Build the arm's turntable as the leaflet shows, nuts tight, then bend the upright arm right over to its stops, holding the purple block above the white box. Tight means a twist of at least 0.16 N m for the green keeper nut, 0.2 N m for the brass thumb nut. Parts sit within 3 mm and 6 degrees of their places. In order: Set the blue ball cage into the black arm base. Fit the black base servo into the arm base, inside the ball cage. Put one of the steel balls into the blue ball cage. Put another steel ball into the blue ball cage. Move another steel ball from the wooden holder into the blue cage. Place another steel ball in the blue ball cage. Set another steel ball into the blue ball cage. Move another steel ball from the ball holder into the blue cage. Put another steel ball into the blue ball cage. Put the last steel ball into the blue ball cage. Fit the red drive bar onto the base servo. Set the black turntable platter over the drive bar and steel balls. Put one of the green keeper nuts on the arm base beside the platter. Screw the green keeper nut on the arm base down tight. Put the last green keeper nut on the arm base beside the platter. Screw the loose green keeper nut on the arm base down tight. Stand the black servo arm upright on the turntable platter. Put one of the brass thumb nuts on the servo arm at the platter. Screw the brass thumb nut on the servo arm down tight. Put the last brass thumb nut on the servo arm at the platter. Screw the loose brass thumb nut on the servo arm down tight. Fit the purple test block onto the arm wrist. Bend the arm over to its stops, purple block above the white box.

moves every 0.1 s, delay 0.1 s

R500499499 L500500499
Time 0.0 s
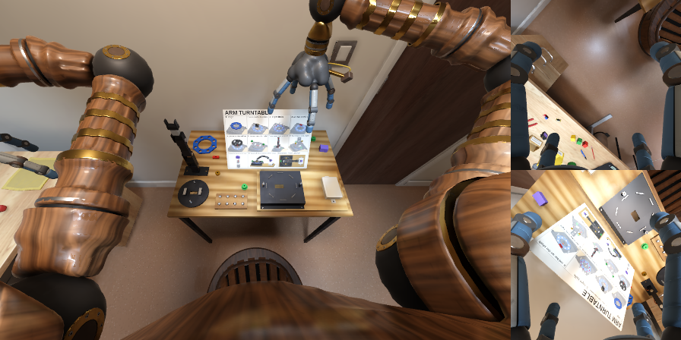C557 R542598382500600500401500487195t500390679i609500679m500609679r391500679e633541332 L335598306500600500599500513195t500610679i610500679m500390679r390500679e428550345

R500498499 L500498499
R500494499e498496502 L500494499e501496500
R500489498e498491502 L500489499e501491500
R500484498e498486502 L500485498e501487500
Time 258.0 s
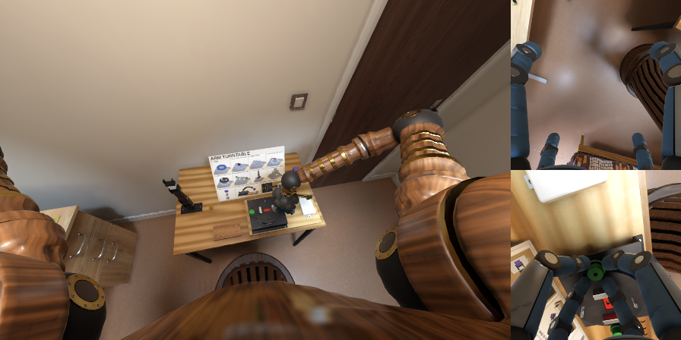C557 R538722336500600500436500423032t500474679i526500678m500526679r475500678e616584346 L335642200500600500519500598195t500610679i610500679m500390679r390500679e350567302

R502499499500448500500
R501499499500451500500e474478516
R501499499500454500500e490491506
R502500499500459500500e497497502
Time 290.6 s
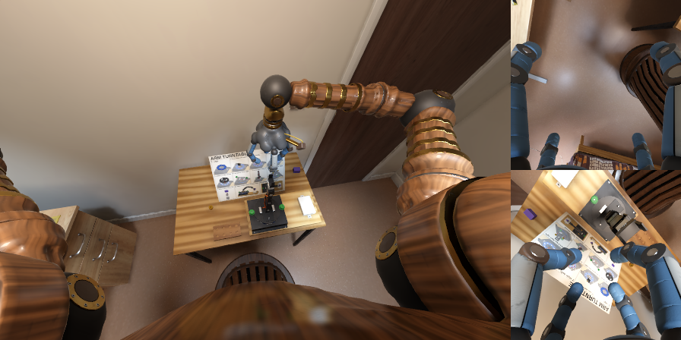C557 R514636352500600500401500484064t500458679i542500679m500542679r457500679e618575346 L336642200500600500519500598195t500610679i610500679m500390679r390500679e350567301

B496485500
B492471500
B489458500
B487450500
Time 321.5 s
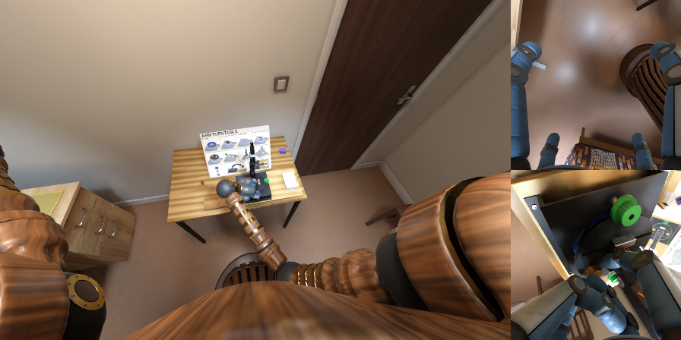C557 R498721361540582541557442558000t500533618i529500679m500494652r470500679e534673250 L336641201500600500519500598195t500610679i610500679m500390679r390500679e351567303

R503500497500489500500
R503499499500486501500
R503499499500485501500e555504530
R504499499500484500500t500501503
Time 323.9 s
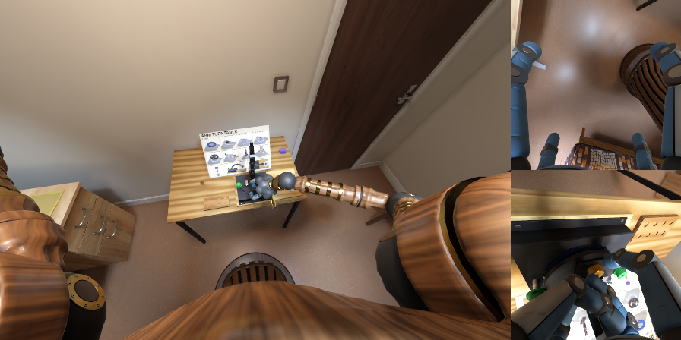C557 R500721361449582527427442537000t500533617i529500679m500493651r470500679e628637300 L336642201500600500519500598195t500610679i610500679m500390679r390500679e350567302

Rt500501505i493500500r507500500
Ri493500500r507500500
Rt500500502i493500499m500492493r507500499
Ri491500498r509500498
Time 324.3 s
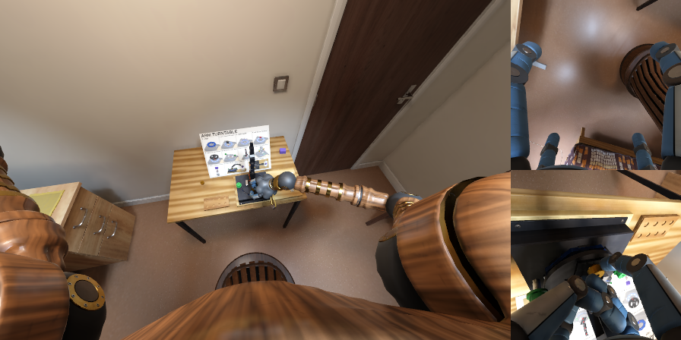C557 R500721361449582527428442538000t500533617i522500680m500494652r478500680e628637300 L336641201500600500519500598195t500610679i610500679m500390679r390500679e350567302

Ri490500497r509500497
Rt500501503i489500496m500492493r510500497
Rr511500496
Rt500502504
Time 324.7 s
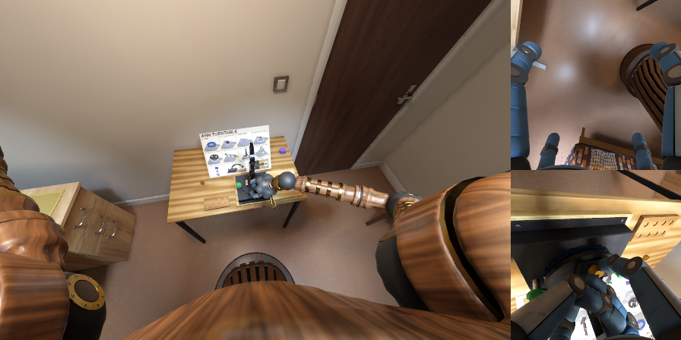C557 R500721361449582527428442538000t500533617i519500681m500493651r480500681e628637300 L336641201500600500519500598195t500610679i610500679m500390679r390500679e350567302

Rt500501505
Rt500501505
hold
R501500499500501500500
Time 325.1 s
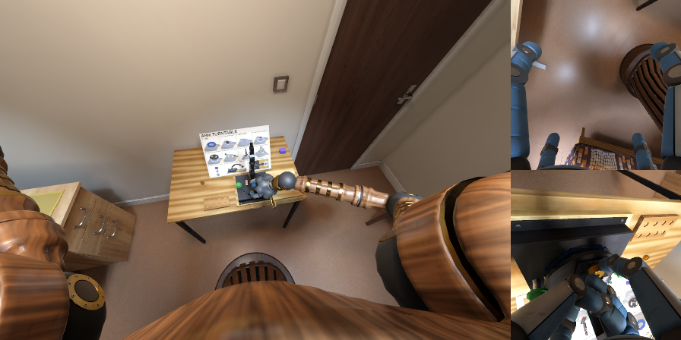C557 R500721361449582527428442538000t500533617i520500681m500494652r480500681e628637300 L336641201500600500519500598195t500610679i610500679m500390679r390500679e350567302

R501500499500507500500
R500500498500514500500
R499500496500522499500e481534466
R498501496500529499500e471540459
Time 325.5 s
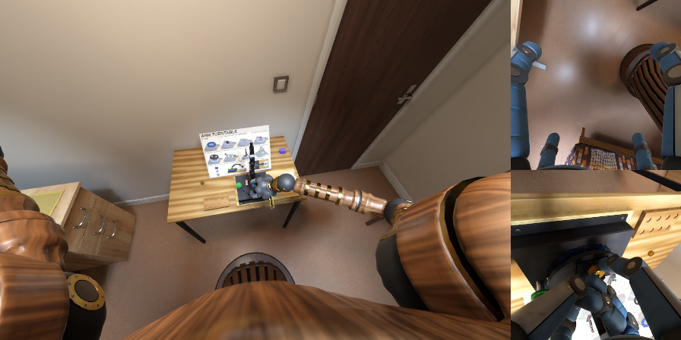C557 R500721361452582532432442545000t500533617i519500681m500494652r480501681e626643294 L336641201500600500519500598195t500610679i610500679m500390679r390500679e350567302

R498501497500533500500
R497500498500535500500
R497500498500537499500
R497500499501538499500e446529482
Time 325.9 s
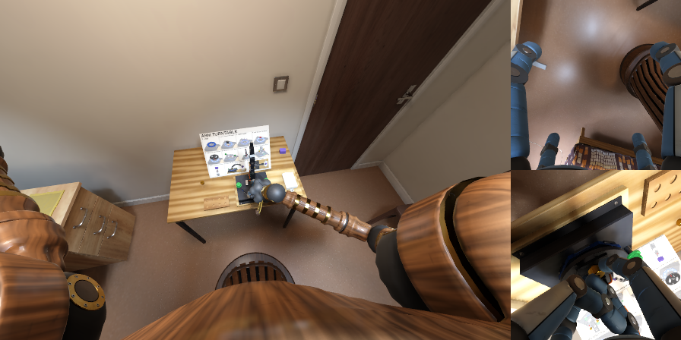C557 R500721361474582551464443574000t500533617i519500681m500494652r480502682e606664272 L336642201500600500519500598195t500610679i610500679m500390679r390500679e351567303

R497500499501538499500
R497500499500537499500
R497500500500536499500
R497500500501534498500e431515485
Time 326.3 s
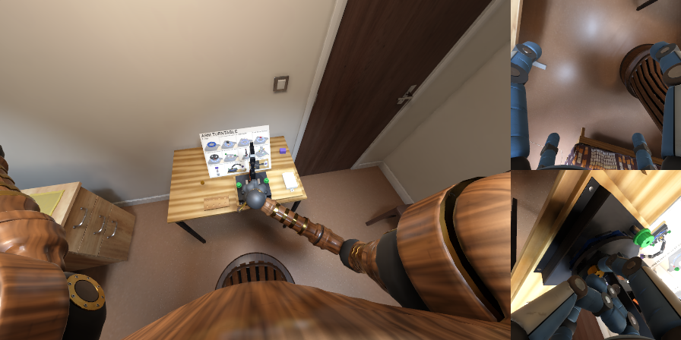C557 R499721361504582557508443582000t500533617i519499681m500494652r480502682e581673266 L336641201500600500519500598195t500610679i610500679m500390679r390500679e351567303

R498500500501529499500e440509490
R499500501500524499500e446505489
R499500501500522499500
R499500499500522499500
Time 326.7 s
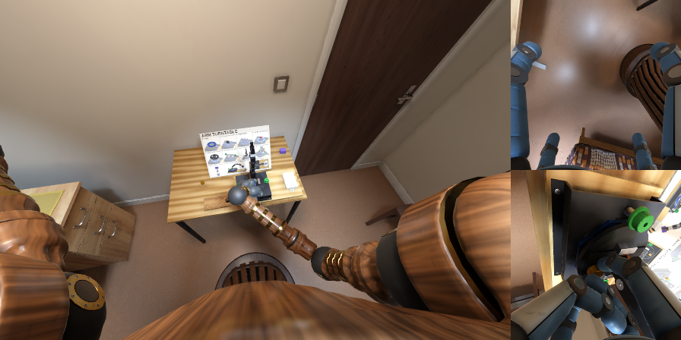C557 R499720361525582551537443573000t500534617i518498681m500494652r480501682e564675263 L336641201500600500519500598195t500610679i610500679m500390679r390500679e351567303

R499500499501522500500
R499500499501516500500
hold
hold
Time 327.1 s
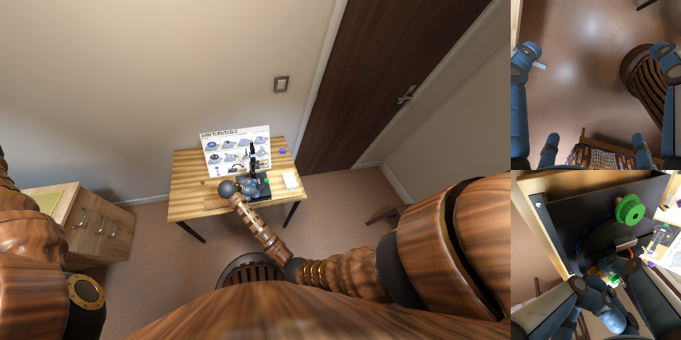C557 R499721361539582541557443560000t500533617i518499681m500494652r480502682e540674254 L336642201500600500519500598195t500610679i610500679m500390679r390500679e352567303

R503499500
Rt500501503i507500500r493500500
Rt500501504
Rt500501505i507501500r493501500
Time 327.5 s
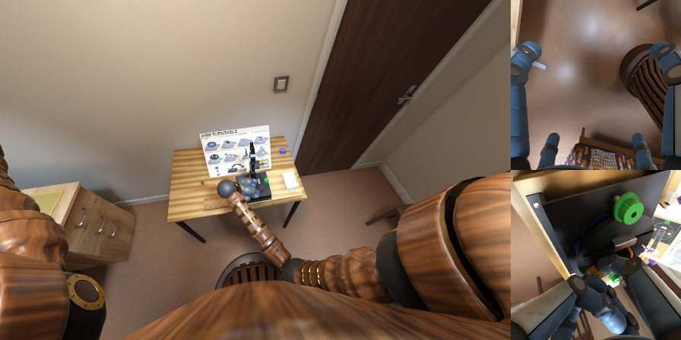C557 R499721361540582541557443559000t500533617i521499680m500494652r478502681e539674253 L336641201500600500519500598195t500610679i610500679m500390679r390500679e351567303

Ri507501500r495500500
Rm500492493r497499499
Rt500500502i503500499r498498499
Ri502500499m500492493r499498498
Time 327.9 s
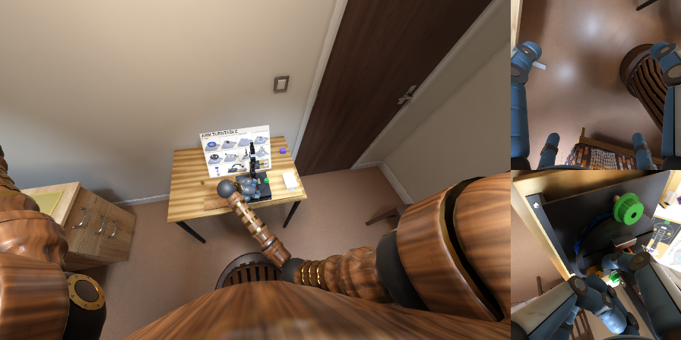C557 R499721361540582541557443559000t500533617i528500680m500494652r472502681e539674253 L336641201500600500519500598195t500610679i610500679m500390679r390500679e351567302

hold
Rt500501503m500492493
Rt500501504r499500500
Rr499500500
Rt500501505
hold
R502500499500497500500
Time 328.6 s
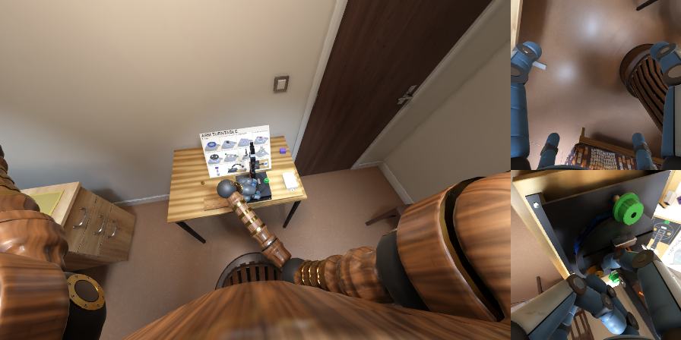C557 R499721361540582541557443559000t500533617i530500679m500493651r470500679e539674253 L336641201500600500519500598195t500610679i610500679m500390679r390500679e351567302

R503500498500489500500t500501502
R504499499501482500500
R505499499501478500500e562502524
R505500499499476500500t500501503e557498520
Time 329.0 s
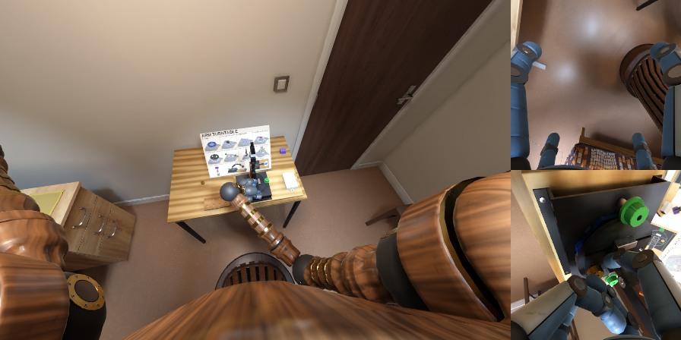C557 R499720361532581549545441568000t500533617i530500679m500493651r470500679e560675261 L336641201500600500519500598195t500610679i610500679m500390679r390500679e351567303

R505501497499475500500t500501504e550496511
R503500497499474500500e545495505
R504500497499471500500t500501505e551491507
R504500498499467501500e560486514
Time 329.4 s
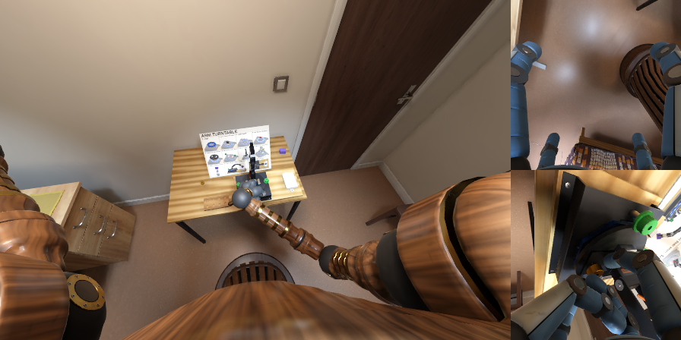C557 R500721361512581557515442580000t500533617i530500679m500493651r470500679e582673265 L336642201500600500519500598195t500610679i610500679m500390679r390500679e351567302

R506500499499464501500e560482513
R507500500499462501500t500501502e559477516
R506500501499461501500e559470525
R505500501499462501500
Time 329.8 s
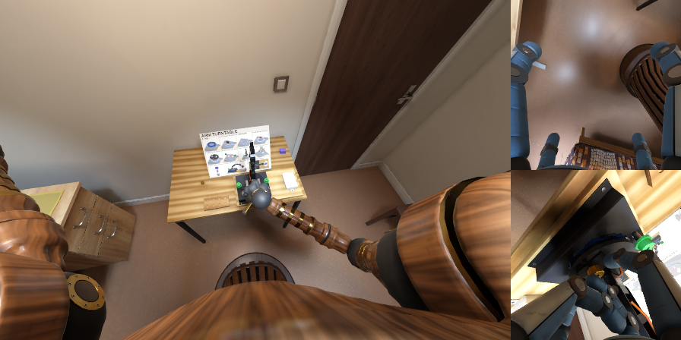C557 R500721361482582554471443577000t500533617i530500679m500493651r470500679e607663273 L336641201500600500519500598195t500610679i610500679m500390679r390500679e351567302

R504499502499464501500t500501503
R504498502499466501500t500501504e541458544
R504498503499468502500e530463538
R503498503500472502500t500501505e523462540
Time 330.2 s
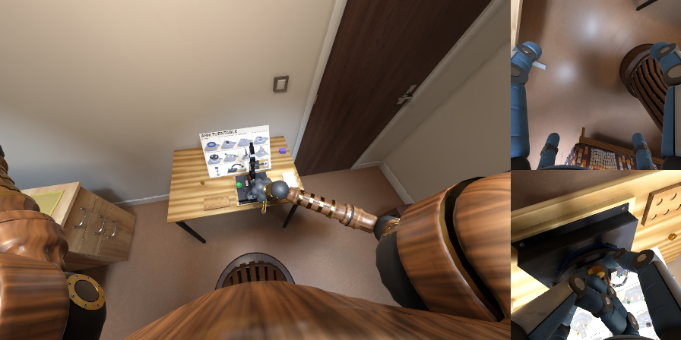C557 R501721360460583540439444556000t500533617i530500679m500493651r470500679e622650286 L336641201500600500519500598195t500610679i610500679m500390679r390500679e350567302

R502498502500482501500
hold
R501499499499498501500t500501502
Rt500500502m500492493
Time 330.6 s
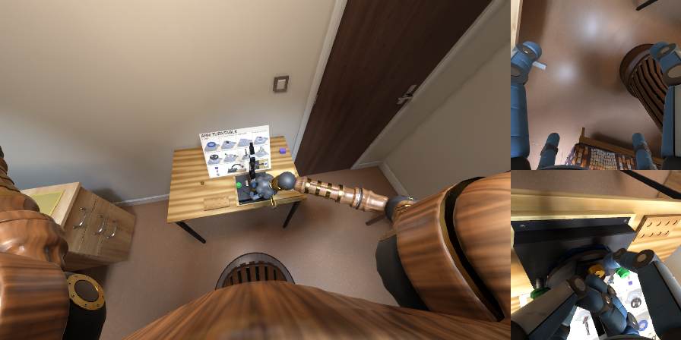C557 R501721361450582527427443538000t500533617i530500679m500494652r470500679e628639298 L336641201500600500519500598195t500610679i610500679m500390679r390500679e350567302

hold
Rt500501503i493500500r508500500
Rt500501504m500492494r507500500
Ri493500500r507500500
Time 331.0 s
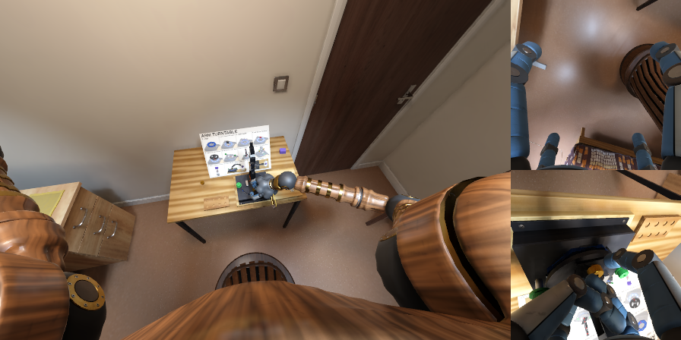C557 R501721361450582526427443538000t500533617i527500679m500493651r473500680e628639299 L336641201500600500519500598195t500610679i610500679m500390679r390500679e350567302

Rt500501505i493500500m500492493r507500500
Ri493500500r507500499
Ri492500498r509500498
Rt500501502i490500497r509500497
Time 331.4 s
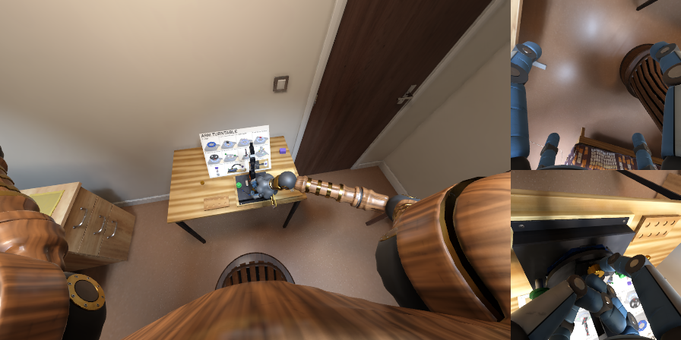C557 R501721361449582526427443538000t500533617i521500681m500493652r480500680e628639299 L336641201500600500519500598195t500610679i610500679m500390679r390500679e350567302

Ri489500496m500492493r510500497
Rr511499496
Rt500501503
Rt500501504
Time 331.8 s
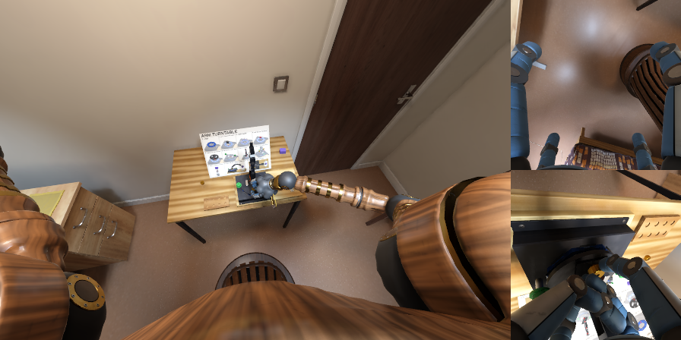C557 R501721361449582526427443538000t500533617i520501681m500493652r480500681e628639299 L336641201500600500519500598195t500610679i610500679m500390679r390500679e350567302

hold
hold
R500500498500508500500
R500501497500517500500
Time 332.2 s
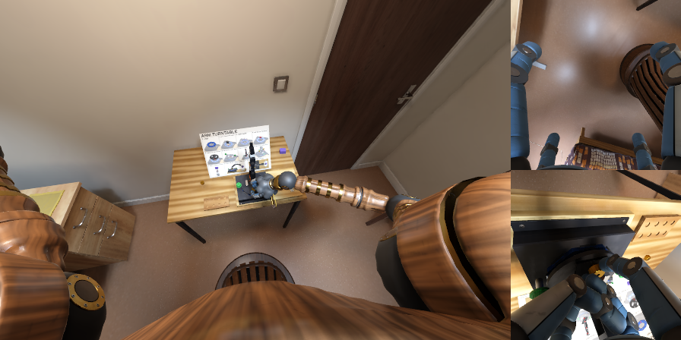C557 R501721361449582526427443538000t500533617i520501681m500493652r481500681e628639299 L336641201500600500519500598195t500610679i610500679m500390679r390500679e350567302

R499501496501525500500
R498500497501530500500
R497500497500534500500
R497501498500537500500
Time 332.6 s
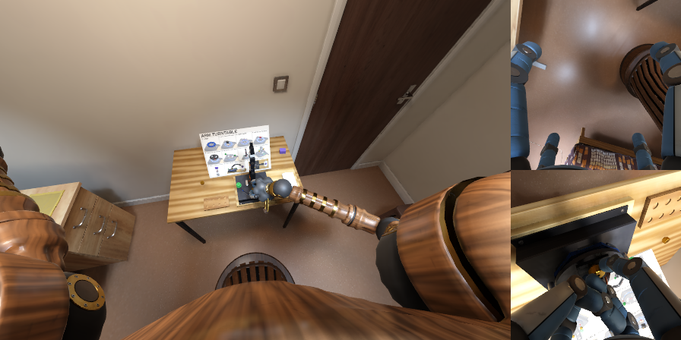C557 R501721361461582542444442560000t500533617i520501681m500493652r481501681e619654280 L336641201500600500519500598195t500610679i610500679m500390679r390500679e350567302

R496500499500540499500
R496499499500543499500e439527487
R496499500501542499500e445518505
R497500500501537499500e448514508
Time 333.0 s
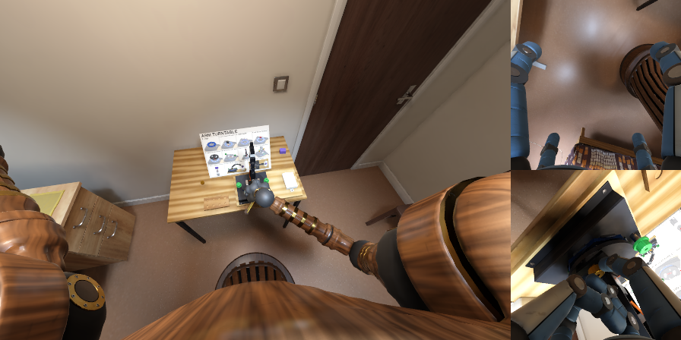C557 R500721361494582557493443582000t500533616i520499681m500493652r480501681e592670269 L336642201500600500519500598195t500610679i610500679m500390679r390500679e351567303

R497500500500533499500
R498500500500529499500
R499500500501525499500
R499500501501522499500e448505484
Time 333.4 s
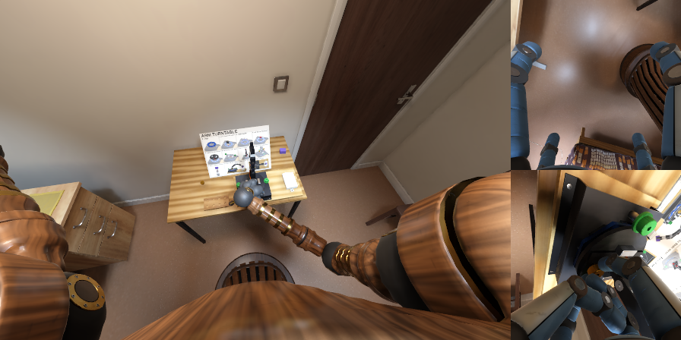C557 R500720361520582553530443577000t500533617i519499681m500493652r480500682e568675264 L336641201500600500519500598195t500610679i610500679m500390679r390500679e351567302

R499500501501521500500
R499501500500520500500
R500500500500519499500
R501500500501514499500
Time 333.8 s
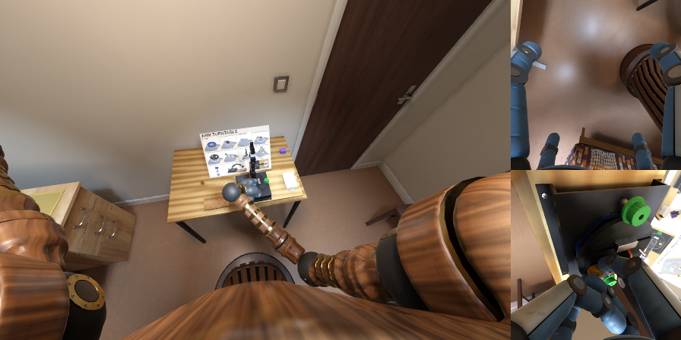C557 R499721361534582545550443566000t500533617i519499681m500493652r480501682e550675257 L336641201500600500519500598195t500610679i610500679m500390679r390500679e351567303

R501500500502507500500
hold
hold
hold
